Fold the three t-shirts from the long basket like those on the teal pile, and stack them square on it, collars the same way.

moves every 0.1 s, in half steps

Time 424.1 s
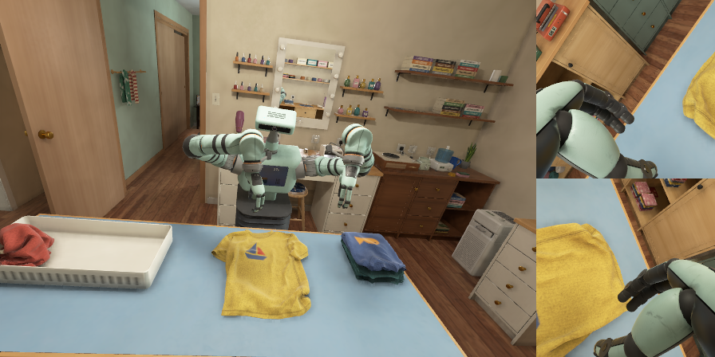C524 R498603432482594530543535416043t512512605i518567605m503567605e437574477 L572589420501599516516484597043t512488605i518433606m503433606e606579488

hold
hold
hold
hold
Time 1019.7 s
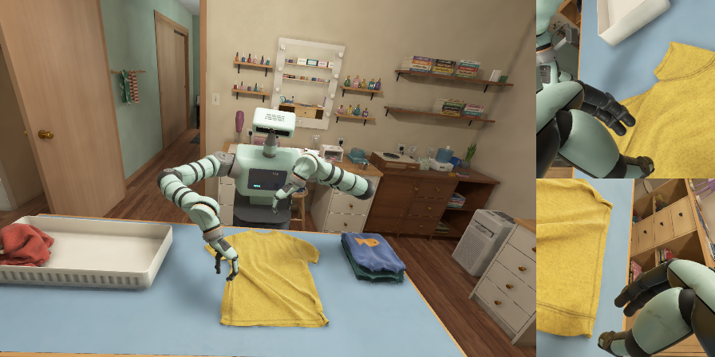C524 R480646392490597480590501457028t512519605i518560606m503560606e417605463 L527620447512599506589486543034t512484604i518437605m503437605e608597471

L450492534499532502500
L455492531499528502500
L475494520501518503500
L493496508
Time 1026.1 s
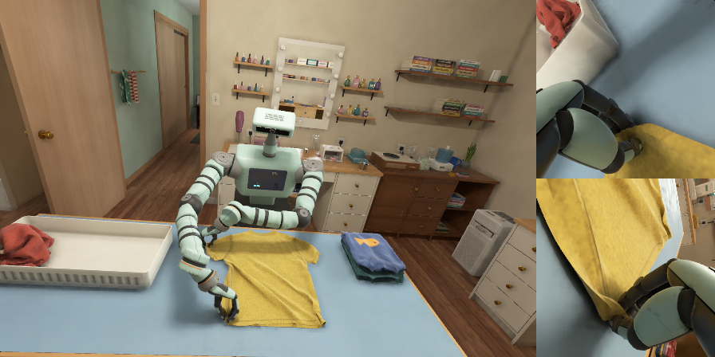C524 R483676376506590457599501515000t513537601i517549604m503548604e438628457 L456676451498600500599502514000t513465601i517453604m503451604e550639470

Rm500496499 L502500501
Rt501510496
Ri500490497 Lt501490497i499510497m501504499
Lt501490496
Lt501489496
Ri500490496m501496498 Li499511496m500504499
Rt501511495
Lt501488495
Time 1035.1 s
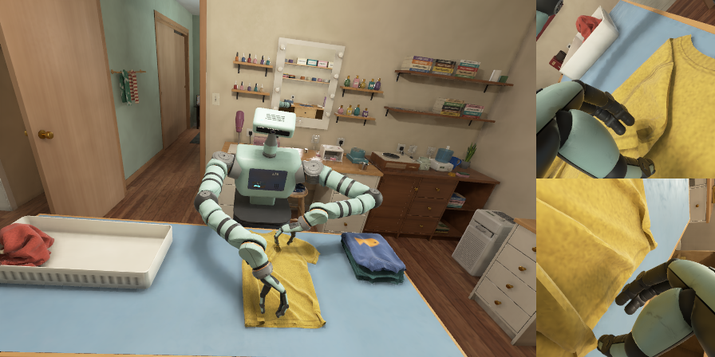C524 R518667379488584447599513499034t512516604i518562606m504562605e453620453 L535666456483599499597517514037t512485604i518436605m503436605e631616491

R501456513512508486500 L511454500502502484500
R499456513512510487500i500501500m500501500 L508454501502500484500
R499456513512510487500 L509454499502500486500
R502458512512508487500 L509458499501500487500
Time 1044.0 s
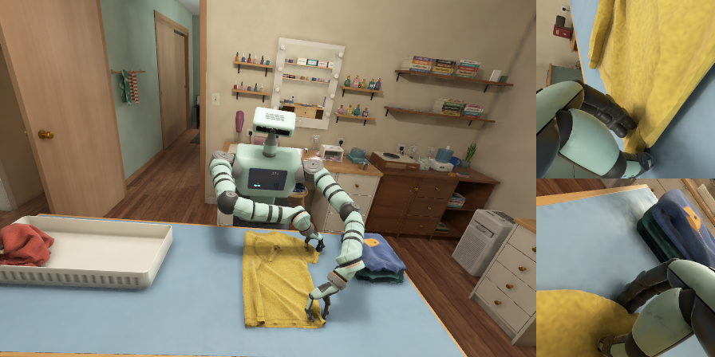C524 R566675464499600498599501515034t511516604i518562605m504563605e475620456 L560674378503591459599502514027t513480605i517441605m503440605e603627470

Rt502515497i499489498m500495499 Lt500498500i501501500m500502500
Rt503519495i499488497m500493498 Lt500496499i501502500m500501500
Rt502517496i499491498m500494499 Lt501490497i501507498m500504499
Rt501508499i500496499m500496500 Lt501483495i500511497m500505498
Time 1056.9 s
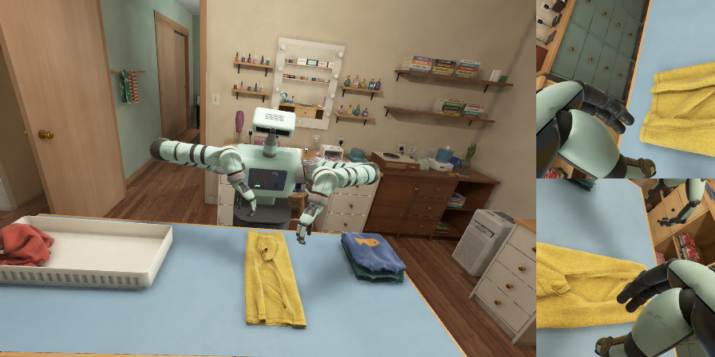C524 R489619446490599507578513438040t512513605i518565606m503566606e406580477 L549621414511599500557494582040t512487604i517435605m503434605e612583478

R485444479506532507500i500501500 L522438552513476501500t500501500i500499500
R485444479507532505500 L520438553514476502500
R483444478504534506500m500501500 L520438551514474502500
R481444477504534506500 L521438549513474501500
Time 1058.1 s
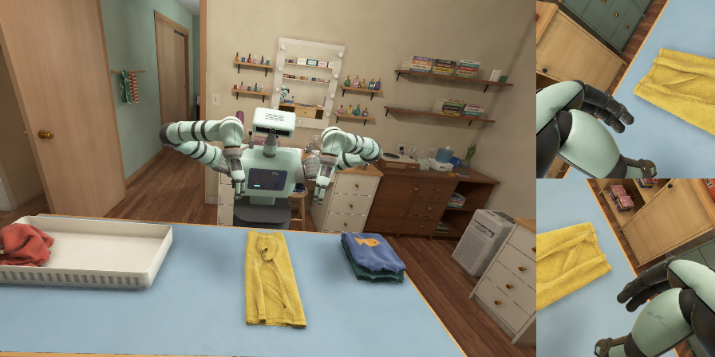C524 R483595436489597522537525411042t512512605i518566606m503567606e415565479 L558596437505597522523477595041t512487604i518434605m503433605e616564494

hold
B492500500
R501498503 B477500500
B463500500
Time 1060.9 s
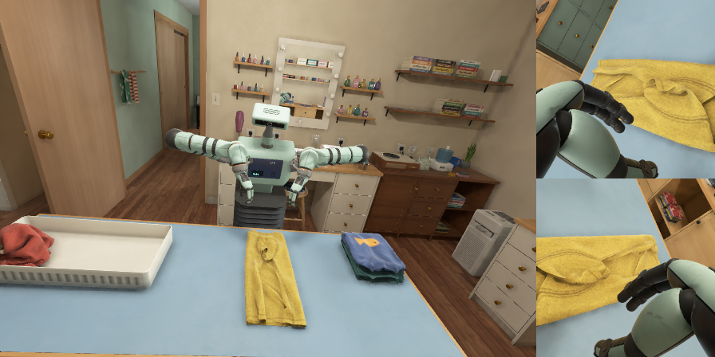C524 R489628480491599509558513419043t512511605i518567606m503567606e407579512 L545628479504599509545490589043t513489604i518433605m503433605e619577527

R519562516495488496500 L481562514494510504500
R520566515495490496500 L482566512494510504500
R520568515496492494500 L485566511494510504500
R520566515494492493500 L485566511494508504500
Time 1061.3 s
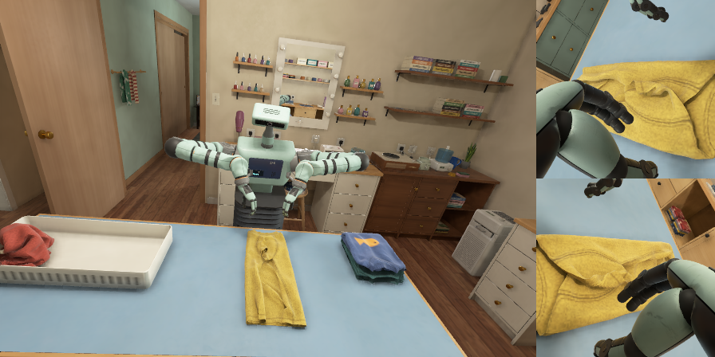C524 R493643483494600505564507423044t512511605i518567606m503568606e408587508 L541644481501600505551495586043t513489604i518433605m503433605e620585523

R519566516493490495500 L482566512494508504500
R519566516495490496500 L482566512494510504500
R518566514495492496500 L483566510494510504500
R516560513495492496500 L485562509494508504500
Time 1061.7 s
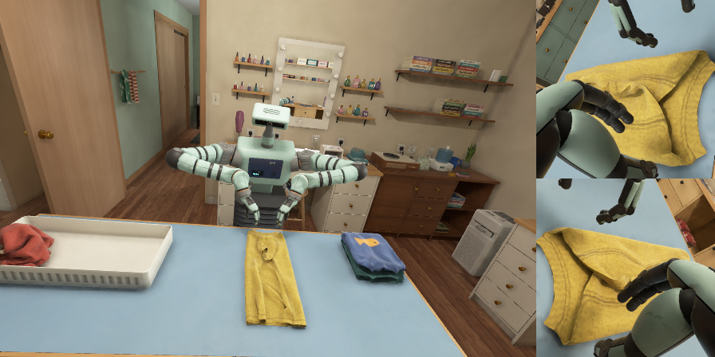C524 R497659485497600501569503428044t512511605i518567606m503568606e410598503 L537659483499600500557500582043t513489604i518433605m503433605e619596519

R511536509497494497500 L491536507e495526491
L496508505
L499498504
hold
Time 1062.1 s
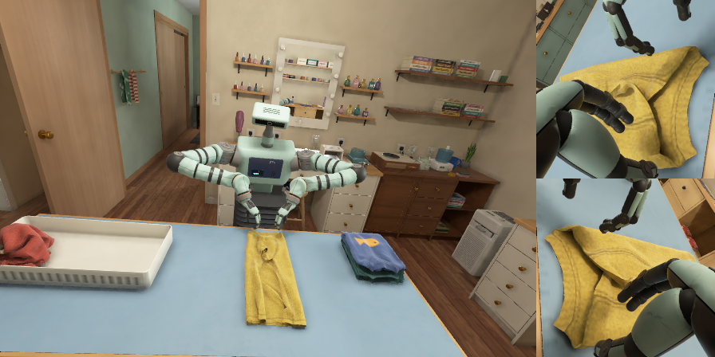C524 R498662486498600500571501429044t512511605i518567606m503568606e410602502 L536663483498600499558502581043t513489604i518433605m503433605e619600518

hold
hold
R497498501 L500496500
hold
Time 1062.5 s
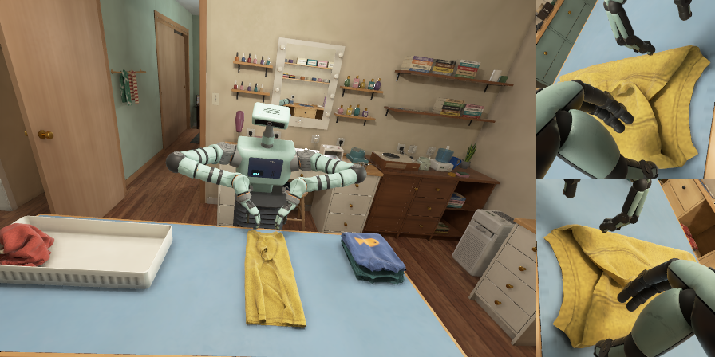C524 R498662486498600500571501429044t512511605i518567606m503568606e410602503 L536662483498600500558502581043t513489604i518433605m503433605e619600518

R499496502
hold
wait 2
R499514502500496500500t501499500i500501500m500501500 L497514501500506500500t500501500i500499500m500499500
R499530502500492500500t501498500i500502500m500502500 L496532500500510500500t500502500i500498500m500498500
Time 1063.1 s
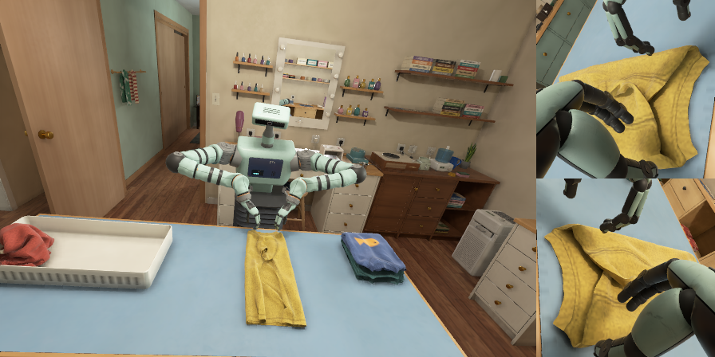C524 R498664486498600500572501430044t512511605i518567606m503568606e410603503 L536664483498600500560502580044t513489604i518433605m503433605e618601518

R502538501500490500500 L497538501500510500500
R500536500500490500500 L499534502500510500500
R499526502498492499500 L499524504
R499516502e501508498 L499516504
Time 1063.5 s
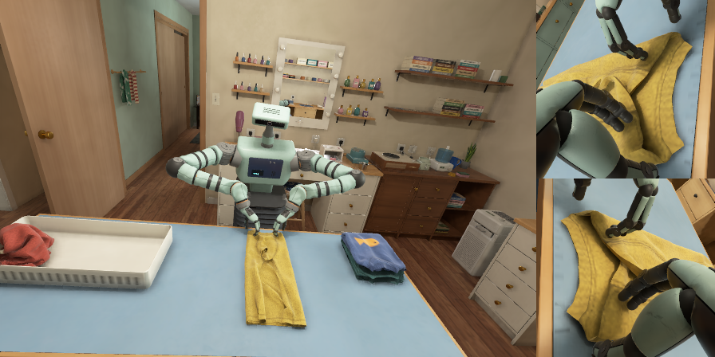C524 R498672485498600499577501436047t513510605i518569606m503569605e410609503 L535672483498600500565501576047t513490604i518431605m503431605e618606517

R499512502500500500500 L499512504
R499512502 L499512502
R499512502 L499512502
R499512502 L501512503
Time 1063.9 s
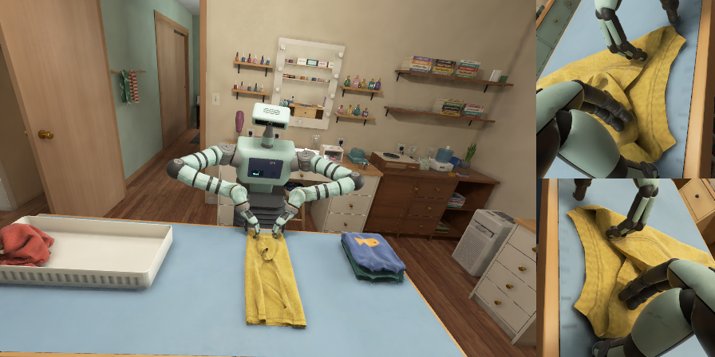C524 R498675485498600499577501436047t513509605i518569606m503569605e410610502 L535675483498600500565501576047t513491604i518431605m503431605e618609517

L501506503
Ri500501500 L502506501500502500500
L500504500
Rt500503500i500497500m500498500 Lt500497500i500503500m500502500
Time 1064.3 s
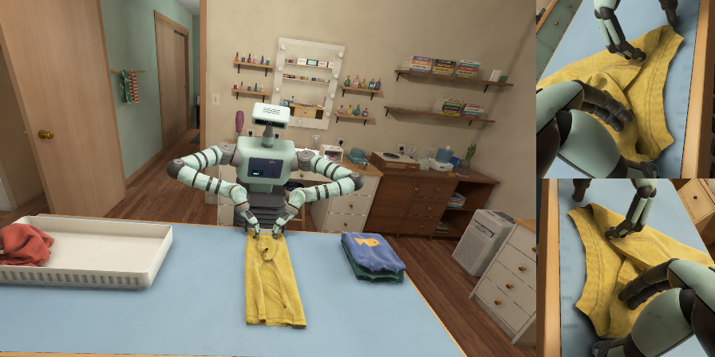C524 R498675485499600499577500436047t513509605i518569605m503569605e410611502 L535676483497600499565503576047t513491604i517431605m503431605e618610517

R499506502t500504500i500498500m500499500 Lt500496500i500502500m500501500
Rt500511499i500493500m500497500 Lt500489499i500506500m500503500
Rt500501500i500499500m500500501 L501504503t500499500i500501500m500500501
Rt500508499i500493499m500496500 Lt500492499i500507499m500503500
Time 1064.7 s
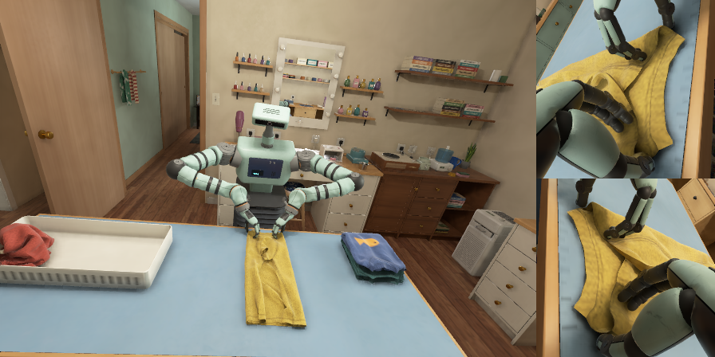C524 R498675485499600499577500436040t513516604i518567605m503568605e410611502 L535676482497600499565503576039t513484604i517433605m503432605e618610517

Rt501515497i500487498m500493499 Lt501485497i500513498m501507499
Rt501520495i499484498m501491499 Lt502480495i500516498m501508499
Rt501517495i499485497m501492499 Lt501483496i500514498m500508500
Rt501511497i499487498m500493500 Lt501489497i500511498m500507500
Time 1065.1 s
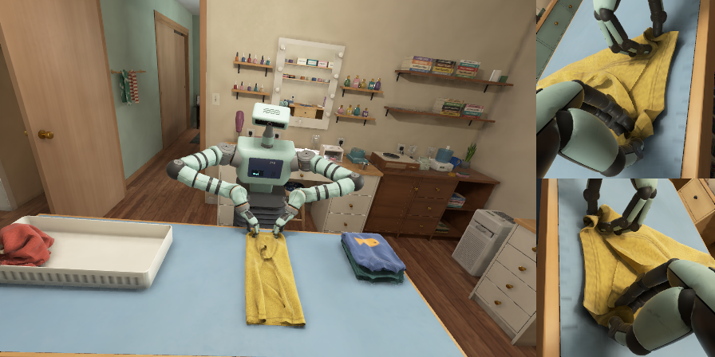C524 R498675485499600499577500436009t514535600i517554603m504560603e410611502 L535676482497600499565502576009t514465600i518447603m504440604e618610517

Rt500507498i500490498m500493499 Lt500493498i500509498m500507499
Ri500493499m500493500 Lt500495498i500507498m500507499
Rt500505498i500493498m500494499 Lt500494498i499507498m500506499
Rt500506498i500492498m500495500 Lt500493498m500505500
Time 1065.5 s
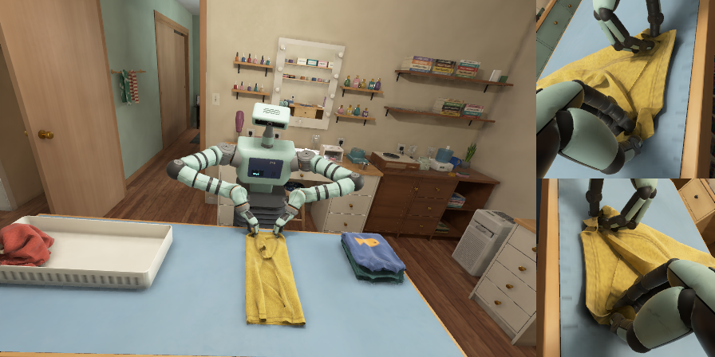C524 R498675485499600499577500436002t514537600i517550603m504553603e410611502 L535676483498600499566502576003t514463600i517450603m504447603e618610517

Rt500507498i500491498m500495500 Li499508498m500505500
Lt501492497i500509498
Rt501509497i499490497m500495499 Lt501491496i500510497m500505499
Rt501510496i499489496 Lt501490496i500510497m500505499
Rm500495499 Lm500505499
Li500510497
Lt501489496i499511496m500505499
Rt501511496i500488496
Rm500495498 Lt501488495m500506498
Li500512496
Rt501512495i500487495 L502500501t501488495
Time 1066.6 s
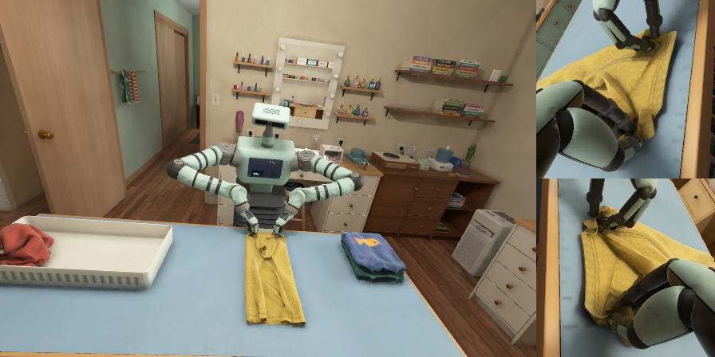C524 R498675485499600499577500436000t514537602i517550605m503549604e410611502 L535676483498600499566502575001t514464602i517451605m503450604e618610517

R498494499502502501500 L503490499501498498500
R497480497502504501500m500495498 L503478497500496500500t501487494
R497470497 L502468494500496500500i499512495m501506498
R499466497499504502500i498487495 L501466496500496500500
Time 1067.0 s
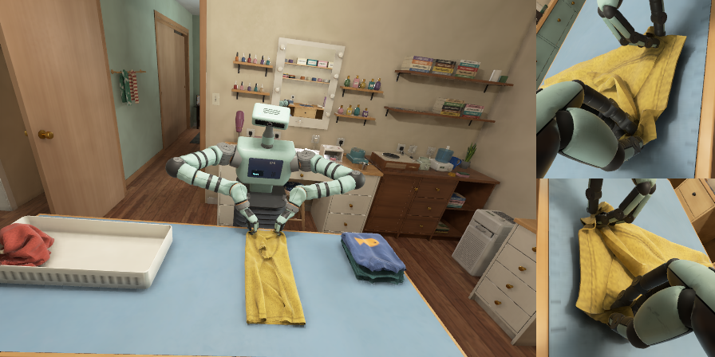C524 R497671484498600500575501434000t515537602i519549605m503548604e410608502 L536671481498600500564502577001t514464602i517451605m504450604e619607517

R500466496 L501466496500496500500
R498468495500502500500 L502468494t501486494i500513495
R498468495500504500500m501496499 L502468494500496500500
R500470496500504500500t501513494 L501470496
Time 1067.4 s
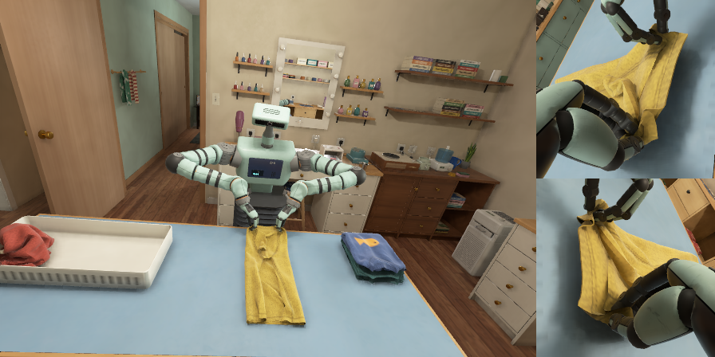C524 R497664483498600500573501432000t514537602i517549605m503548604e410603503 L536664480498600500561502579001t514464602i518451605m504450605e619602517

R501482498 L501480498
R500492500i499487495m500495498
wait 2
Ri500486495
hold
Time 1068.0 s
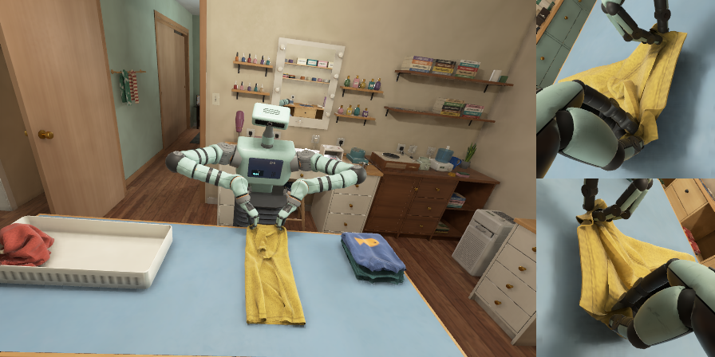C524 R497663482498600500573501432000t514537602i517548605m503547604e410602503 L536663480498600500561502579001t515464602i518451605m504450605e619601518

R499498504 L500498504
Rt501514494
R499498504
Rm501495498
Rt501515493
R501498503i499486494
hold
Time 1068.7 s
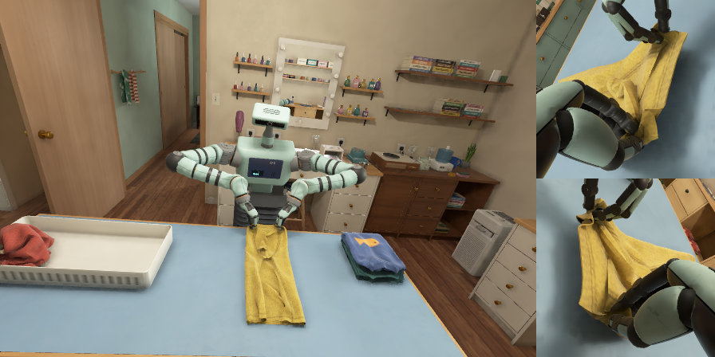C524 R497663483498600500573501432000t514537602i517548605m504547604e409602503 L536663480498600500561502579001t515464602i518451605m504450605e619601518

R500490496502504501500 L500490496501496498500
R500478483503510503500 L500478485504490495500
R502468475504514506500 L501468477507486494500
R502464473506514507500 L504466474509484495500
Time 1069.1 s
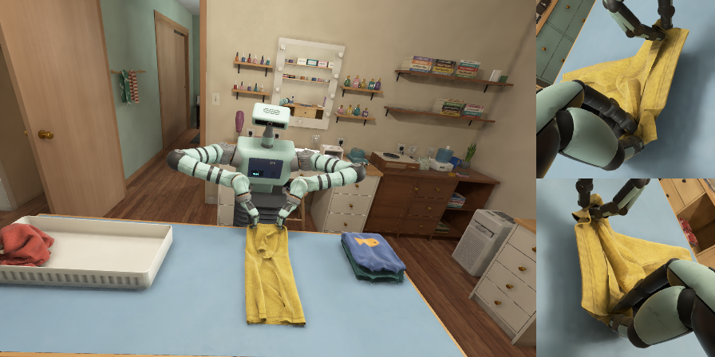C524 R497659479496600502568505427000t513537602i516548605m504547604e412599502 L537659477500600503556498583001t514464602i518451605m504450605e616597516

R503464471506514507500 L505466472508484497500
R503464471506516507500 L503466471506486496500
R504466469507516505500 L502466468507486494500e475470488
R504468463509514506500 L502468462509484495500
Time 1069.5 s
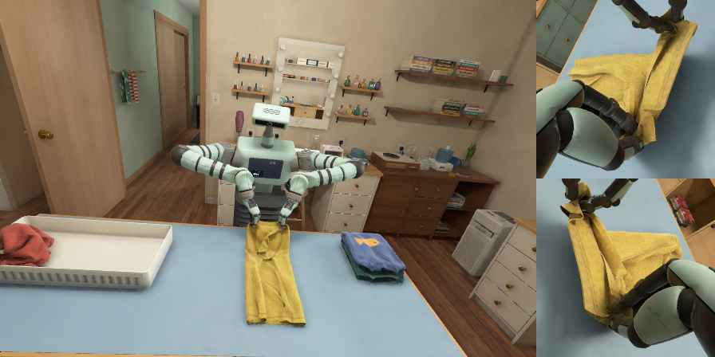C524 R498652472492599509559512420000t513537602i516548605m504547604e416593500 L538652470503600509546491588001t514464602i518451605m504450605e612591514

R502470458510514506500 L505470457510484496500
R503472456508516507500 L505470455510486496500
R505472457508516507500 L505470457509486495500
R504470458509514506500 L504470458509484495500
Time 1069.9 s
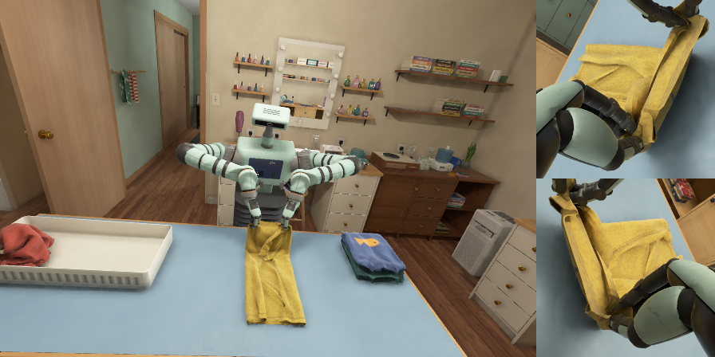C524 R500645463488598518548521415000t513537602i516548605m504547604e424589498 L539646461505598518535481592001t514464602i518451605m504450605e606587511

R502476468507510505500 L502476468508488497500
R501488487 L501486487503496497500
R500496500
hold
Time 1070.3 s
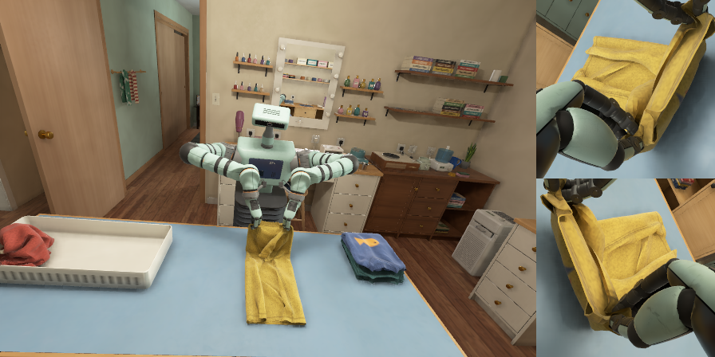C524 R500643458487597522544525414000t513537602i516548605m504547604e427588497 L539643457506597522530477593001t514464602i518451605m504450605e602585510

hold
hold
R499498502500502500500
hold
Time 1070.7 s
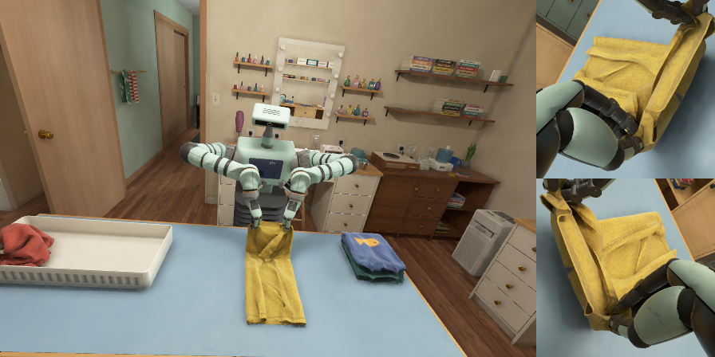C524 R500643458487597522544525414000t513537602i516548605m504547604e427587497 L539643457506597522530477593001t514464602i518451605m504450605e602585510

B502500500
B511500500
L500498500 B524500500
B535500500
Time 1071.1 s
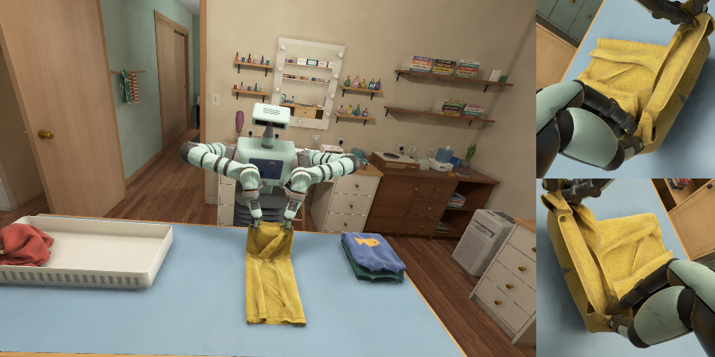C524 R500642455487597521544524413000t513537602i516548605m504547604e428588491 L540642453506598521530478593001t514464602i518451605m504450605e603586504

B543500500
R500500496 B548500501
B549500501
B545500500
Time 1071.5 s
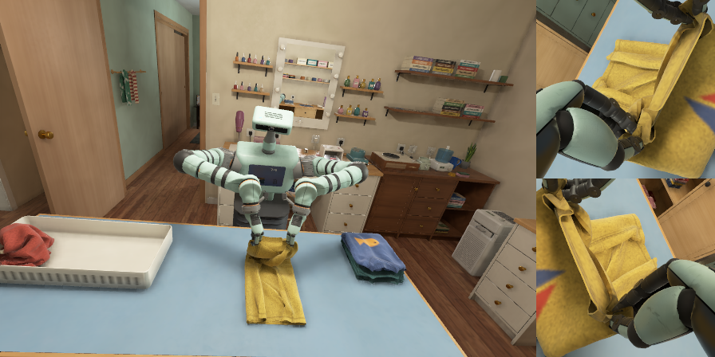C524 R502643432487597522544525414000t513537602i516548605m504547604e429588471 L541644430506597522530477593001t514464602i518451605m504450605e604586484

B537500500
B527500500
B516500500
hold
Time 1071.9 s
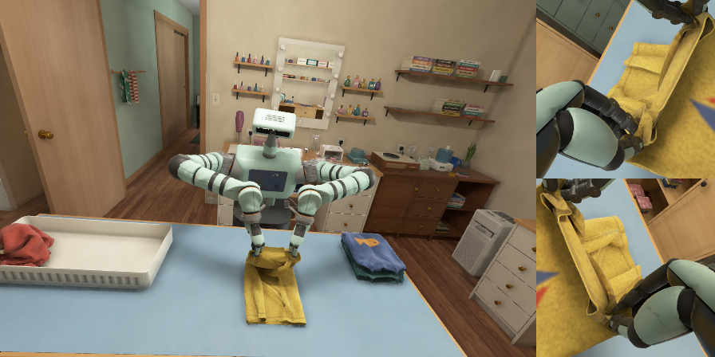C524 R503643419487597522544525414000t513537602i515548605m504547604e430587459 L542644418506597522530477593001t514464602i518451605m504450605e605585472

hold
hold
hold
hold
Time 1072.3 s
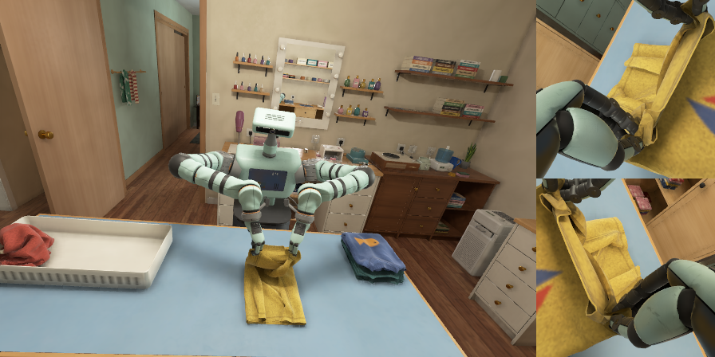C524 R503642420487597521544525414000t513537602i515548605m504547604e430587458 L542643419506597522530478593001t514464602i518451605m504450605e605585472

hold
hold
hold
hold
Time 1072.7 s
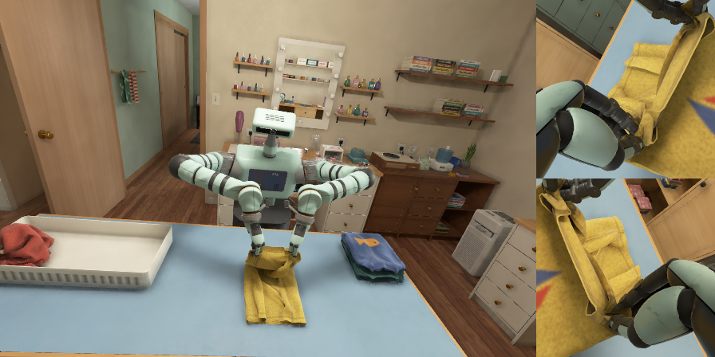C524 R503643420487597522544525414000t513537602i515548605m504547604e430587458 L542643418506597522530477593001t514464602i518451605m504450605e605585472

hold
R501508481504502501500 L502508479503498499500
R503516460507504503500 L504516458507496499500
R502520453507504505500 L504520452508496497500
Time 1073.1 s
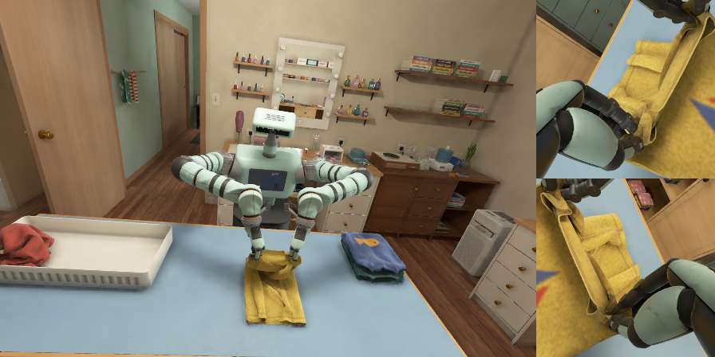C524 R503644416487596525542528414000t513537602i515548605m504547604e433590457 L543645414506597525528475593001t514464602i518451605m504450605e602588469

R502516453507504505500 L503520454508496497500
R503514456507504503500 L504518458507496499500
R502516458506504502500 L504516458505496498500
R502522464501504503500 L504522463
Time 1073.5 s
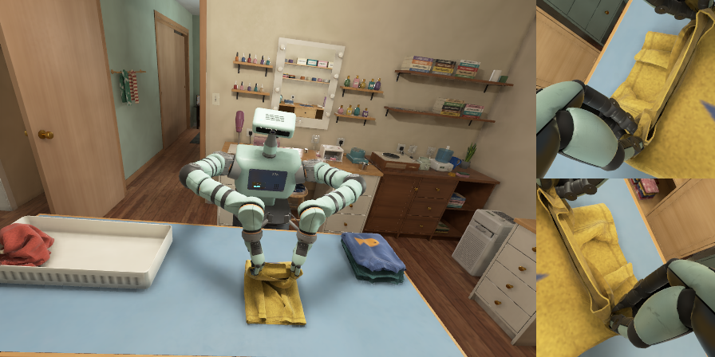C524 R504649405485594531539535415000t513537602i515548605m504547604e442594454 L544650404507595531525468591001t514464602i518452605m504450605e594593465

R502528468 L502530468
R503532471 L503530471
R502532473 L502530473
R502532473 L502530473
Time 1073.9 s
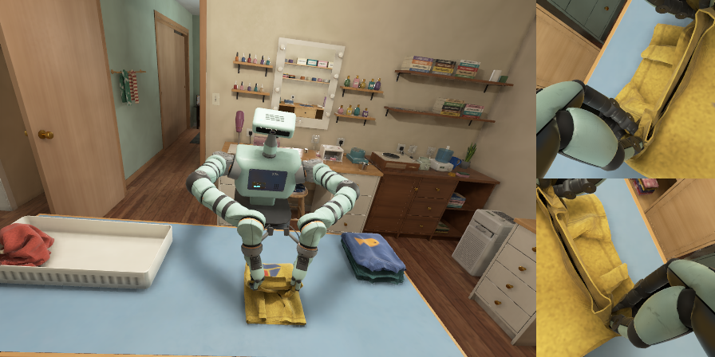C524 R504656398484594532537535414000t513537602i515548605m504547604e448600452 L544657396507595532525468591001t514464602i518452605m504451605e589599462

R502530475 L502530473m500506498
R503524477 L503524477
R502518479 L502520479
R501516481 L501516481t501485493m500506497
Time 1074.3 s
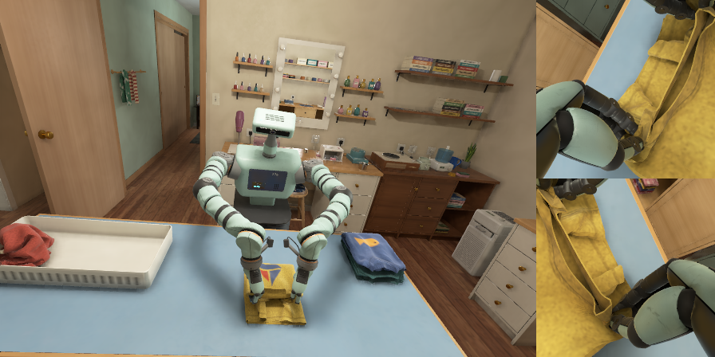C524 R505662392485594532538535414000t513537602i515548605m504547604e454606451 L544664390507595531524468591001t514464602i518452605m504451605e583605460

R501516481 L503514482
R501514481 L503516482
R500514483 L502516484
R499508491 L501508492
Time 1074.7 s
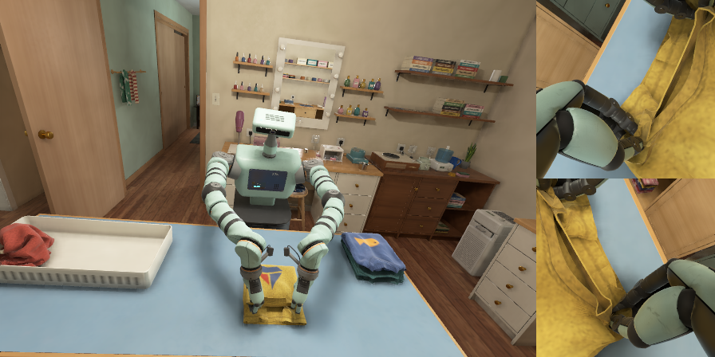C524 R505667386485594531537535414000t513537602i515548605m504547604e462610452 L545668385507595531525468591000t514464602i518452605m504451605e576609460

hold
hold
L500494504
hold
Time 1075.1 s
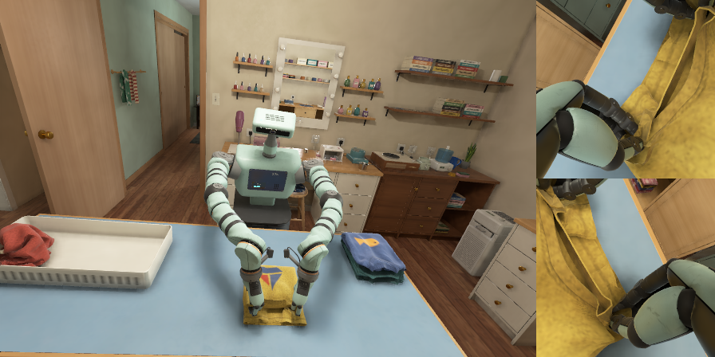C524 R505667386485594531538535414000t513537602i515548605m504547604e463611452 L545668385507595531524468592000t514464602i518452605m504451605e575610460

hold
hold
hold
R497494507 L501496507
L501496509
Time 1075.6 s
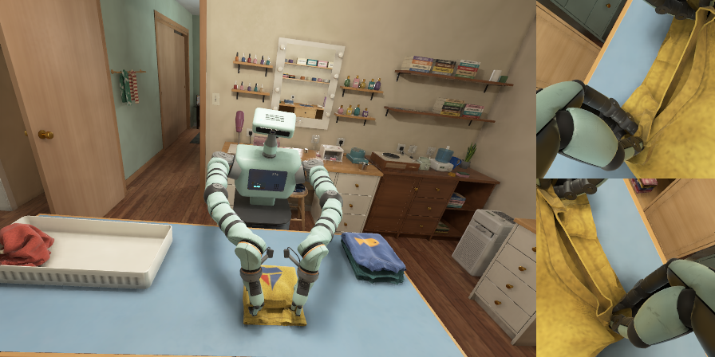C524 R505667386485594531537535414000t513537602i515548605m504547604e463611452 L545668385507595531525468592000t514464602i518452605m504451605e575610460

hold
hold
R499496502 L502496501
R498498499i501486494 L503498499
